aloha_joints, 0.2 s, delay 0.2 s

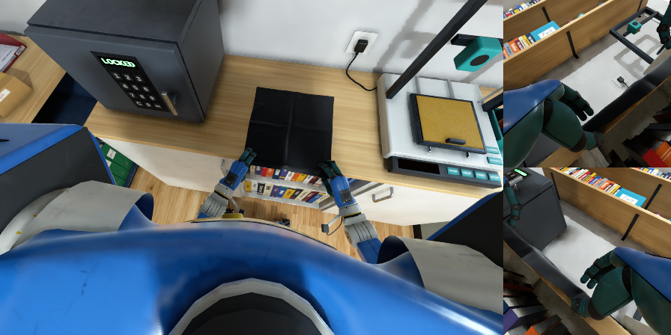R joints -31 33 -22 103 5 32 12, 375 -196 863, 75 36 -56, 50 25 83, 31, tips 16 24 124, 21 70 125, 4 70 125. L joints -37 -1 -19 100 -31 31 20, 378 59 858, 80 -29 -53, -50 18 -85, 32, tips 15 -24 124, 21 -70 125, 4 -72 125. Torso joints 727. Base. Camera 106 8 1491, 36 6 -93, 17 -99 0
[-0.641, -0.011, -0.332, 1.740, -0.546, 0.545, 0.355, 0.34, 0.015, -0.024, 0.124, 0.021, -0.070, 0.125, 0.004, -0.072, 0.125, -0.533, 0.576, -0.381, 1.790, 0.094, 0.551, 0.207, 0.32, 0.016, 0.024, 0.124, 0.021, 0.070, 0.125, 0.004, 0.070, 0.125, 0.727, 0.000, 0.000, 0.000]

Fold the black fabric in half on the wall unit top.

[-0.678, 0.004, -0.346, 1.787, -0.548, 0.535, 0.358, 0.24, 0.015, -0.028, 0.124, 0.021, -0.065, 0.125, 0.004, -0.065, 0.125, -0.556, 0.588, -0.372, 1.824, 0.097, 0.540, 0.207, 0.25, 0.015, 0.028, 0.125, 0.021, 0.066, 0.125, 0.004, 0.067, 0.126, 0.727, 0.000, 0.000, 0.000]
